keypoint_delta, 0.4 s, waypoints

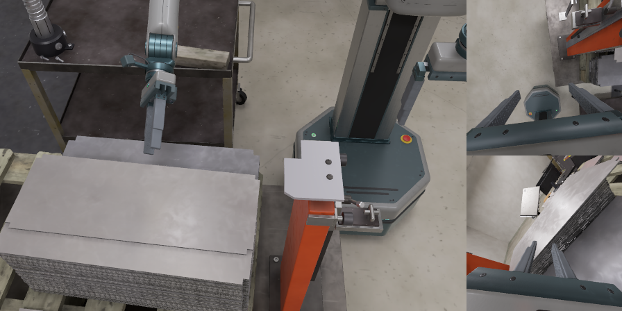R -191 819 648, -4 35 -94, -46 83 33, 40. L 398 648 581, 0 100 0, -100 0 6, 128. Camera 1195, 0 80 60, 100 0 0

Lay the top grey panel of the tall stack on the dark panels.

R503545500464442498499460479 L500500500500500499500500499
